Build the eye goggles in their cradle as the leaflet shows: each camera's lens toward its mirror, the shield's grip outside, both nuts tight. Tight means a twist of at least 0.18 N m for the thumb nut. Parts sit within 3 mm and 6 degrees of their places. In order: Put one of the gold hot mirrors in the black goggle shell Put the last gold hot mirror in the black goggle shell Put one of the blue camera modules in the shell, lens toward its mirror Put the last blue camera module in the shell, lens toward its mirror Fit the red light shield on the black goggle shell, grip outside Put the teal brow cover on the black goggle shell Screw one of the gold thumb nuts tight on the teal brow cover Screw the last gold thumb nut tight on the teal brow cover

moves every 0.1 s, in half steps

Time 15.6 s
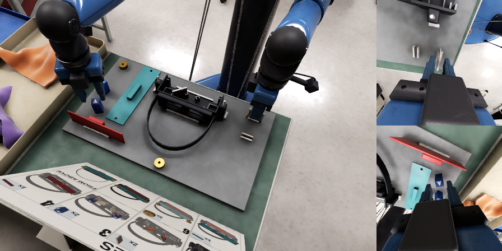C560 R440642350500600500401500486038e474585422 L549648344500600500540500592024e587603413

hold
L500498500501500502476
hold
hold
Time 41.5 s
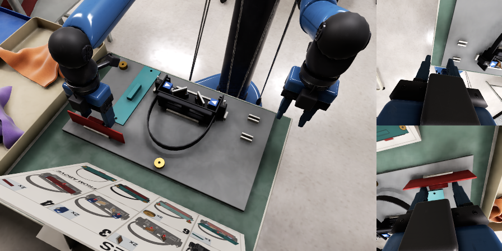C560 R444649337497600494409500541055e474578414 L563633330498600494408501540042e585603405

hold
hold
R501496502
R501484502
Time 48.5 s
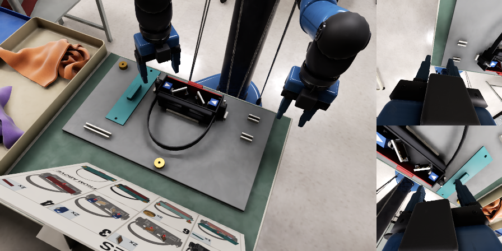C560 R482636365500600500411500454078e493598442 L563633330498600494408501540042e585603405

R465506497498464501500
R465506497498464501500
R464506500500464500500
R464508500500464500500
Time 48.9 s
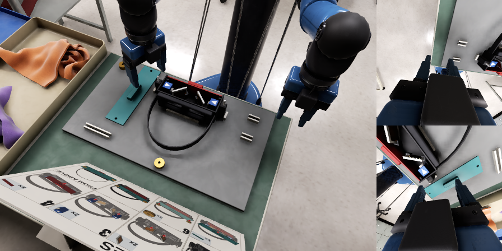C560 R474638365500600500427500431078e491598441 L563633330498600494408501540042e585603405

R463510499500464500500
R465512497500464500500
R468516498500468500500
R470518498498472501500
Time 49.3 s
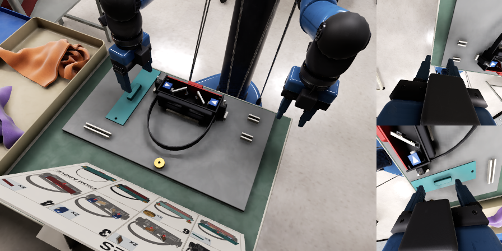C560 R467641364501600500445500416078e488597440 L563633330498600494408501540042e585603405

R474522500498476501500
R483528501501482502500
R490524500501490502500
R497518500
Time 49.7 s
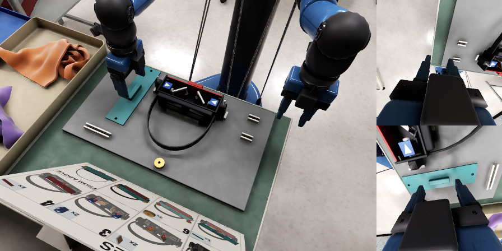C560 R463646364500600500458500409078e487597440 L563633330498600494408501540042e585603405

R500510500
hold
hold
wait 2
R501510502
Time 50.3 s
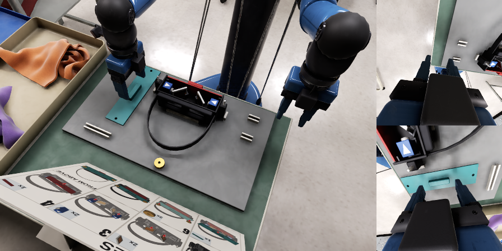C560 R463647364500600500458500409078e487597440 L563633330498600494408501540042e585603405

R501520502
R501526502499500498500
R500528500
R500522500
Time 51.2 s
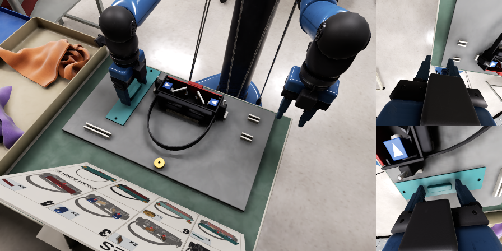C560 R463655364500600500458500409078e487597441 L563633330498600494408501540042e585603405

R500500500
hold
hold
hold
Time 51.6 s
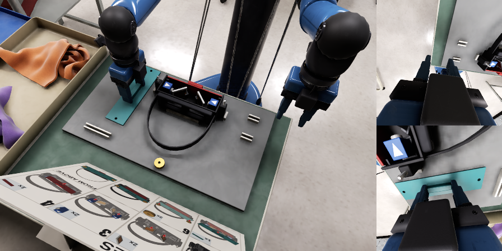C560 R463655364500600500458500409059e487597441 L563633330498600494408501540042e585603405

R500496500
R500482500
R500462500
R504434499500506500500
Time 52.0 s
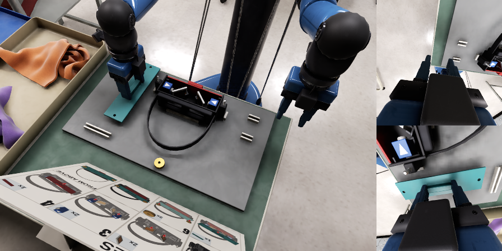C560 R463649364500600500457500410059e487597441 L563633330498600494408501540042e585603405

R510414500500512500500
R522426498500522500500
R530450496502532499500
R533470494502536499500
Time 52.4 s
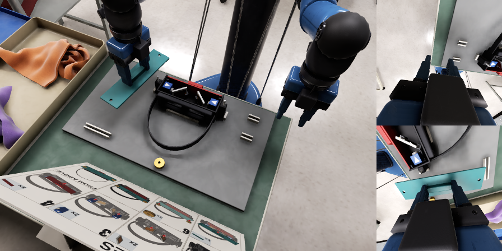C560 R468635364500600499440500420059e488597439 L563633330498600494408501540042e585603405

R533480494500536500500
R533488494500536500500
R533494494500538500500
R535498495500538500500
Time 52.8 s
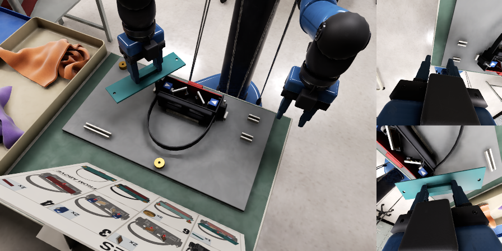C560 R476633362500600499420499440059e490596438 L563633330498600494408501540042e585603405

R535498495502536499500
R535498495500536497500
R533500494499536498500
R533500494500536500500
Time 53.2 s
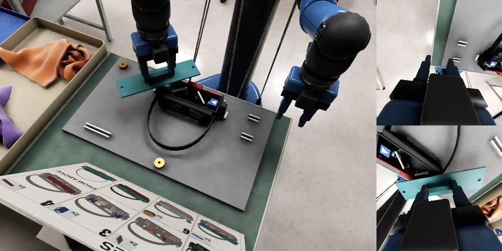C560 R483633361500600499406500465059e493596438 L563633330498600494408501540042e585603405

R533500494500536500500
R535498493500536500500
R533498494500536500500
R535498495499536498500
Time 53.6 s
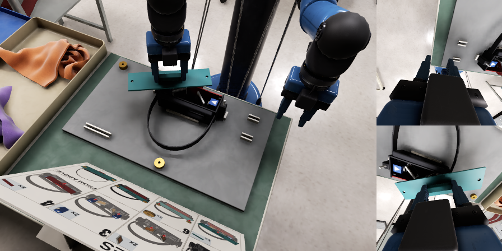C560 R491633360500600500400500492059e495596437 L563633330498600494408501540042e585603405

R535500495499538498500
R533500494502538499500
R533502494502536499500
R532504495500534500500
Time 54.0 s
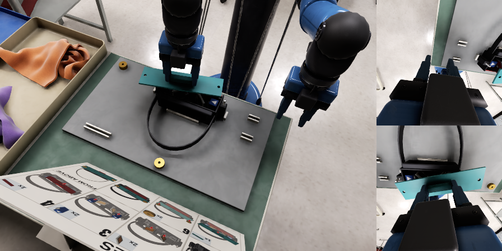C560 R498633358500600500402500521059e497596436 L563633330498600494408501540042e585603405

R527504496500530500500
R522504495500524500500
R519506498499520498500
R512508498499514498500
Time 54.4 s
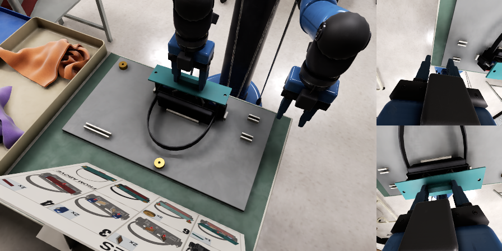C560 R503635358501600500407501538059e499596435 L563633330498600494408501540042e585603405

R506510501500506500500
R503506500
hold
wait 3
R500500497500502500500
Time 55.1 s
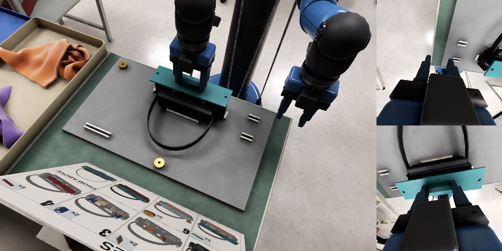C560 R504636358501600500408501539059e499596435 L563633330498600494408501540042e585603405

R499502496
R499506496
R499512498
R500514500
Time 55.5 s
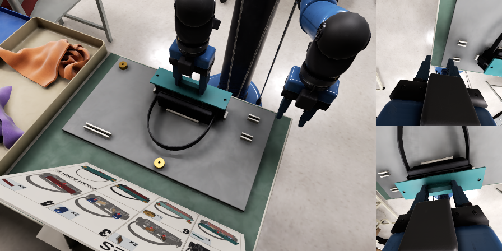C560 R504637357501600500408501540059e499595435 L563633330498600494408501540042e585603405

R501512502
R500508500
hold
hold
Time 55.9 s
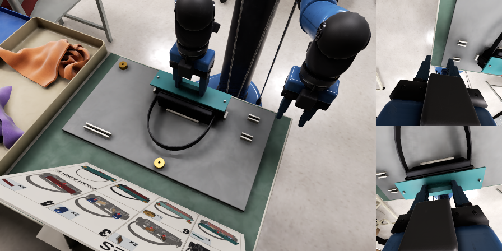C560 R504639357501600500408501540059e499596435 L563633330498600494408501540042e585603405

hold
R500504500
R500510500
R498510501
R500508500500500500514
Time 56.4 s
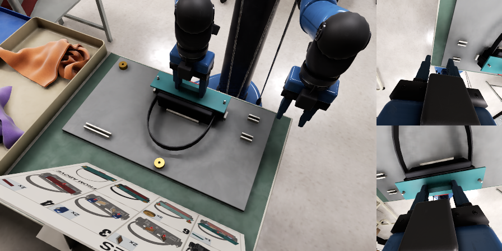C560 R504641357501600500408501540059e499596436 L563633330498600494408501540042e585603405

R500504500500500500513
hold
hold
hold
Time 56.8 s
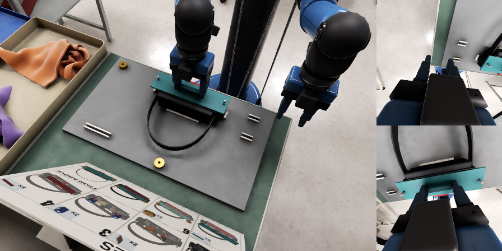C560 R504642357500600500408500540070e499596436 L563633330498600494408501540042e585603405

hold
R501498502 L497500500
R498484504500498500500 L486502498500498500500
R494468505500492500500 L471506492500494500500
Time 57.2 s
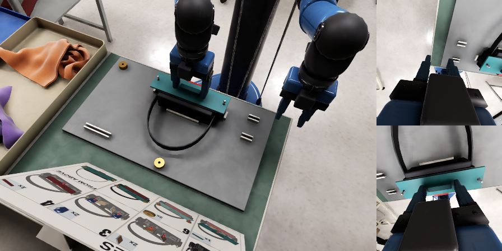C560 R503640357500600500408501539072e499596436 L562633330498600494408501540042e585603405

R480466511500482500500 L445510485501490502500
R469472519500472500500 L421512478501484502500
R463482524500466500500 L409516476503482500500
R462490526500464500470 L406516475503482500500
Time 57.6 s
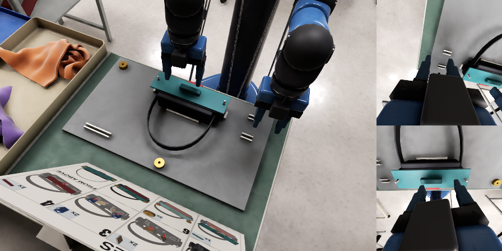C560 R499634360501600499403501524072e497597438 L549636326499600495405500531042e580602397

R462498526501464502500 L406516475501482502500
R462502526501464502500 L407516477501482502500
R463504527500462500500 L407516477501482502500
R462502526500462500500 L406516475501482502500
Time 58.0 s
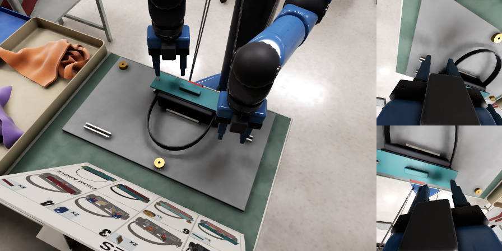C560 R489634366501600500400501492047e495599443 L526640320500600497401500516042e570598387

R462502526501464502500 L406516475503482500500
R462504526501464502500 L406516475503482500500
R462504526500464500500 L406516475501484502500
R462504526500464500500 L406514475501484502500
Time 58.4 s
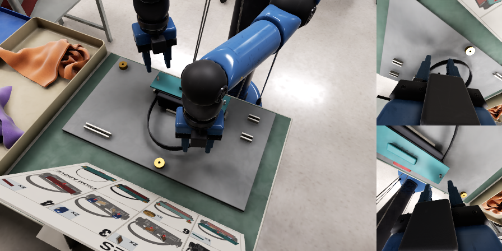C560 R480635372500600500406500465042e493600447 L505644314500600499400500503042e556590376

R462504526500464500500 L416514478501484502500
R462502526500464500500 L427514479501486502500
R462502526498464501500 L442512485501488502500
R462502526500462503500 L457512488498490501500
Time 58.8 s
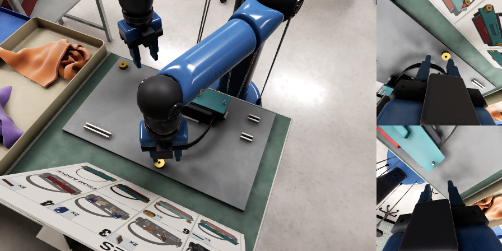C560 R472636378501600500420500440042e492601452 L489647310501600500400501492042e543578367

R463502527501462502500 L474512493
R464504526500464500500 L486508496
R463504524500464500500 L496504498501500502500
R462504526501464502500
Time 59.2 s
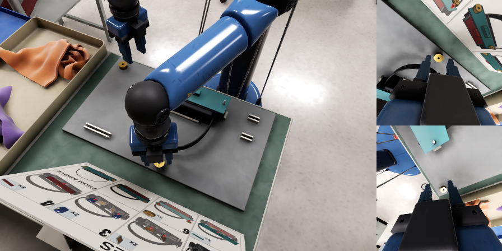C560 R463637383501600500440500420042e490601455 L485649309500600500401500489042e540574365

R462508526501464502500
R462512526500464500500
R464522526500466500500 L500500500
R469530522501470502500
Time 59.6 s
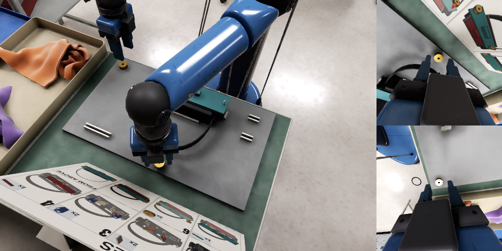C560 R455640389501600500464500407042e490602457 L485649309500600500401500489042e540574365

R477538516501478502500
R485544510498486501500
R494536505498492501500
R500522503
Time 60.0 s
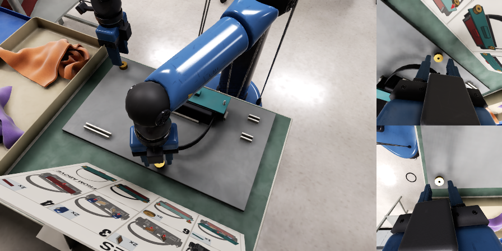C560 R451648391500600500476500403042e490602460 L485649309500600500401500489042e540574364

hold
R500502500
hold
hold
hold
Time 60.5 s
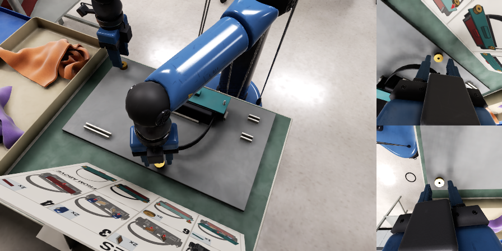C560 R451650391500600500476500403042e490602460 L485649309500600500401500489042e540574364

L501510502
L501518504
L501524504500498500500
L500526503
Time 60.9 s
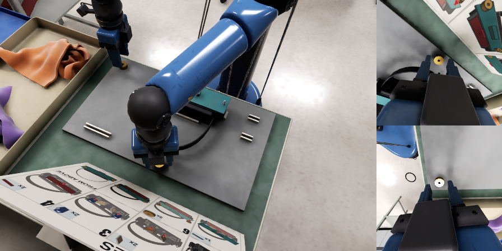C560 R451650391500600500476500403042e490602460 L485654310500600500401500489042e539573364

L500520500
L500510500
L500504500
hold
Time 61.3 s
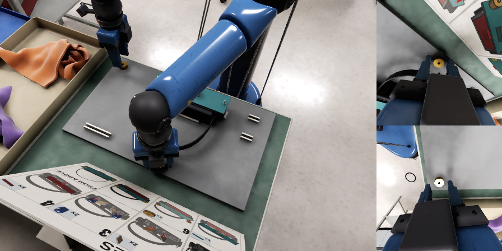C560 R451650391500600500476500403042e490602460 L485656310500600500401500489042e538572363

hold
L500498500499500498470
hold
L500500500500500500500
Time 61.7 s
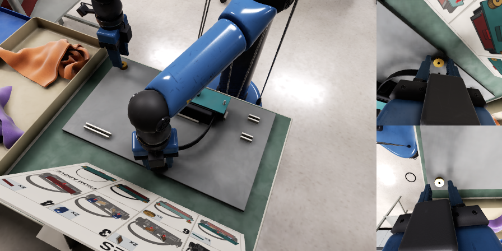C560 R451650391500600500476500403042e490602460 L485656310500600500401500489041e538572363

hold
hold
hold
L500496500
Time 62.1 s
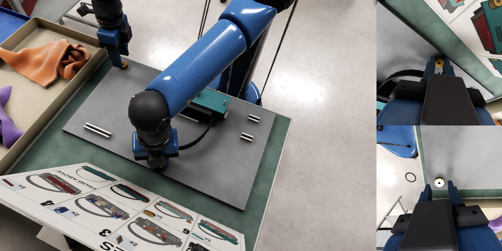C560 R451650391500600500476500403042e490602460 L485656309500600500401500489023e538572363

L500484500
L501468502
L512446508500494500500
L522430518500488500500
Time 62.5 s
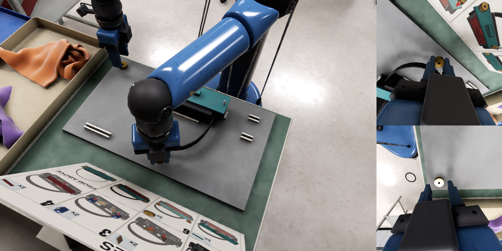C560 R451650391500600500476500403042e490602460 L486647311500600499401500485023e541576366

L539438530500480500500
L554454542502470499500
L560474547502466499500
L561486548502466499500
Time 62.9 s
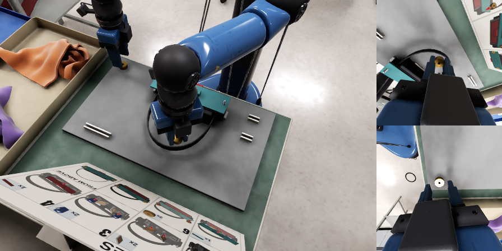C560 R451650391500600500476500403042e490602460 L498638320500600499407500464023e551588376

L561492548502466499500
L560494547500466500500
L562494545500466500500
L563492547502466499500
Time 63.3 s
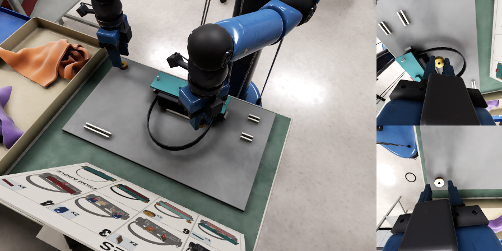C560 R451650391500600500476500403042e490602460 L511636330500600499419499442023e563596386

L561492548502466499500
L560494547502466499500
L554496542500470500500
L547498537497474502500
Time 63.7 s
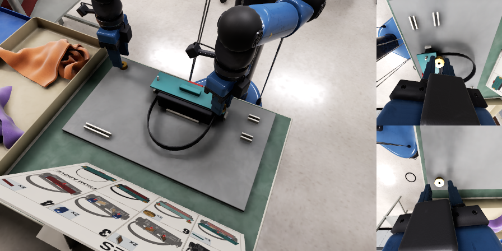C560 R451650391500600500476500403042e490602460 L523635340499600499435499424023e573601396

L538502528498478501500
L530504522500482500500
L520508515502490499500
L509510508503496498500
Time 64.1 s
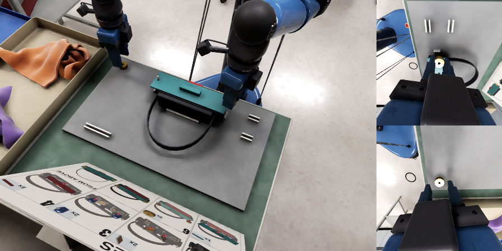C560 R451650391500600500476500403042e490602460 L529636344499600498444498417023e579602403

L504508505
hold
hold
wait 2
R503508500
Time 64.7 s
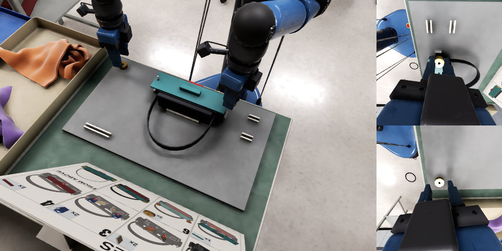C560 R451650391500600500476500403042e490602460 L530637345500600500444500417023e579602403

R504518499
R503526498502500499500
R502526499
R500518500
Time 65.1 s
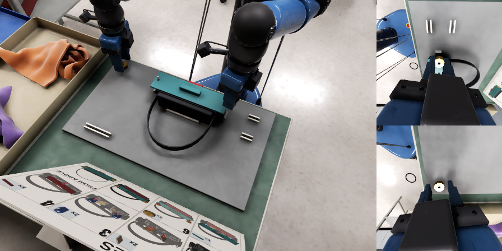C560 R451654391500600501476501403042e490602460 L530637345500600500444500417023e579602403

R501512502
hold
hold
R500500500500500500470
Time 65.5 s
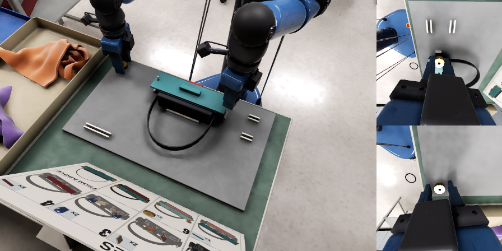C560 R452656391500600501476501403042e491602460 L529637345500600500444500417023e579602403

hold
hold
hold
hold
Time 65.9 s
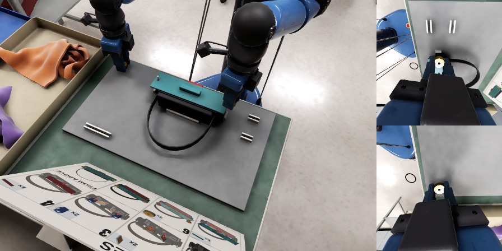C560 R451656391500600501476501403024e491602460 L529637344500600500444500417023e579602403

hold
R500496500
R500484500
R505468496500498500500
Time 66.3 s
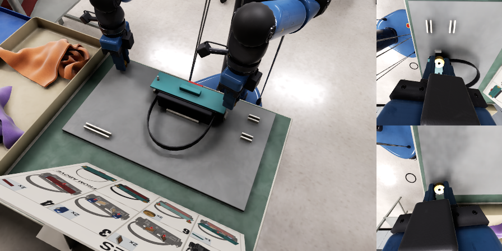C560 R451655391500600501476501403023e490602460 L529637344500600500444500417023e579602403

R520450487500492500500
R538438474500484500500
R558444461500478500500
R574458451499472498500
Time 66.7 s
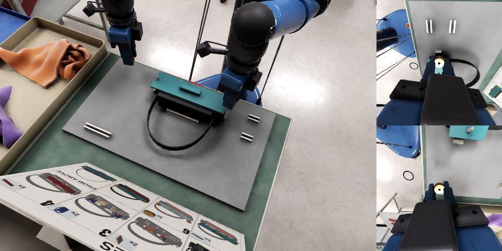C560 R462642384500600500489500401023e491602457 L529637345500600500444500417023e579602403

R577470446499470498500
R577474446500470500500
R572478453502474499500
R562482459500476497500
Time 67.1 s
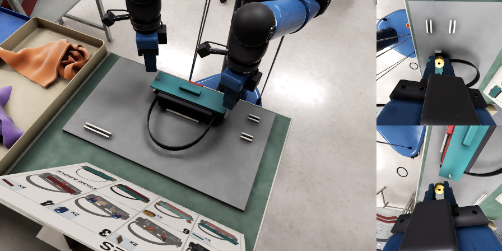C560 R478637373500600501511501401023e492600449 L530637344500600500444500417023e579602403

R549490466499480498500
R540496473499484498500
R526504484
R512508493500496500500
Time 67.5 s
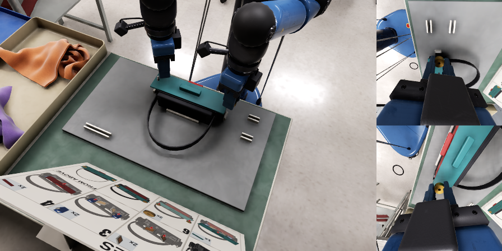C560 R486637368500600501521500402023e494599445 L530637344500600500444500417023e579602403

hold
hold
hold
hold
hold
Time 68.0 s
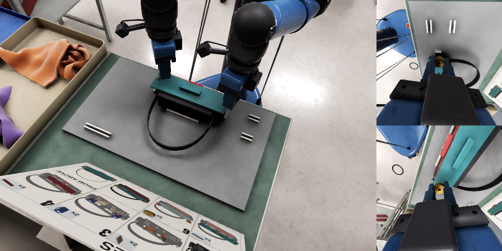C560 R486637368500600500521500402023e494599445 L529637345500600500444500417023e579602403

R489500496 L492500506
R478502495 L483500514
R478500495 L481500515
R483500498 L486500511
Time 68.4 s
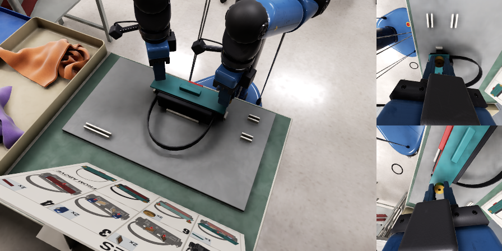C560 R482638367500600500521500402023e493599443 L526637347500600499444500417023e579602403

R492500499
R497500500 L498500501
R500504500 L500504500
R501508502 L500508500
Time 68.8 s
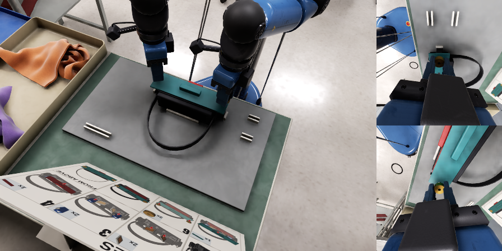C560 R481638367500600501521500402023e493598443 L526638347500600500444500417023e578602403

R501512502 L500510500
R500512500 L500512500
R500514500 L500514500
R500510500 L500510500
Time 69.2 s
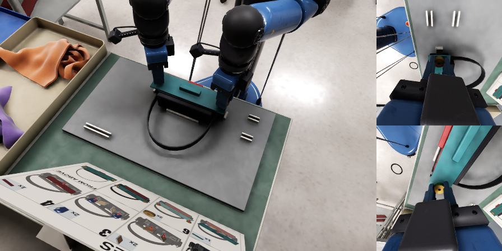C560 R481641367500600500521500402023e493599444 L526641347500600500444500417023e579603404

R500506500 L500506500
hold
hold
R500502500500528500500 L500502500500526500500
